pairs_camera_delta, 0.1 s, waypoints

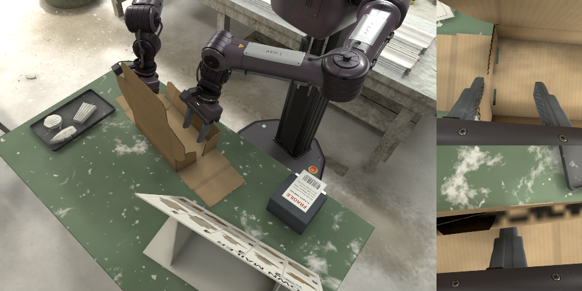R -255 -135 1068, -25 72 65, -64 -63 45, 0. L -74 -42 972, -32 74 59, -63 -64 45, 60. Base. Camera 1690, 3 -59 -80

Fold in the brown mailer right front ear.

R: position x=+1 y=+3 z=+3 rotation rx=+0.2 ry=+0.1 rz=+0.0 | L: position x=+29 y=+40 z=+28 rotation rx=-0.7 ry=-0.6 rz=+0.4 grip=+3 | base forward=+0 left=+0 turn_left=+0.0
